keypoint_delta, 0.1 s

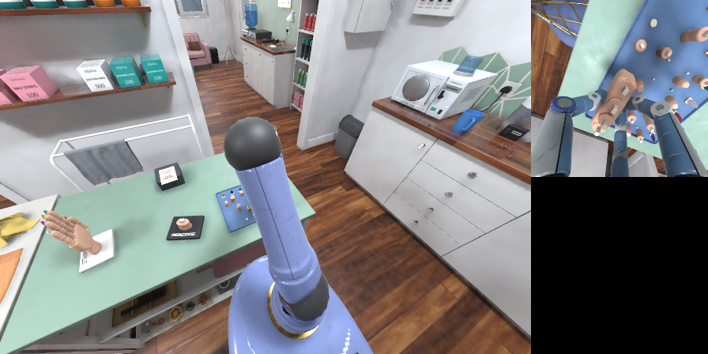R 23 648 483, 0 100 0, -44 0 90, 19, tips 0 -28 147, 8 8 144, -10 8 143. Base. Camera 731, 0 72 69, 100 0 0

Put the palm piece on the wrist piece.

R501475500493500514507501486t500517494i498486495m501490497
